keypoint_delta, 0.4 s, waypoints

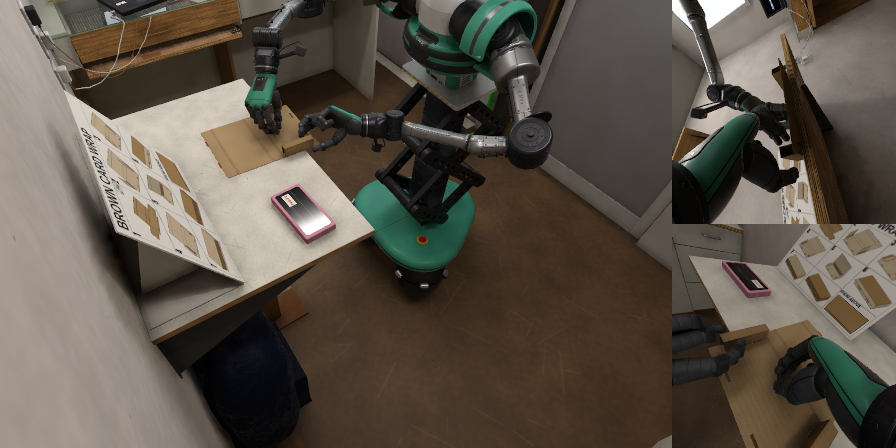R -165 725 950, 21 97 -11, -40 -1 -91, 7, tips 15 36 125, 23 58 125, 6 58 125, -10 40 66, -21 39 60. L -71 720 890, -79 16 -60, 62 27 -74, 43, tips 15 -18 124, 23 -76 125, 7 -77 125, -10 -40 62, -21 -40 57. Base. Camera 1694, 0 77 64, 100 1 0

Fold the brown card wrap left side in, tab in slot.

R499502498505499510499500498t500500500m501512505l500500500 L529494517504501497498499504t500500500i500499500m500501500r500500503l500500503 B500500500
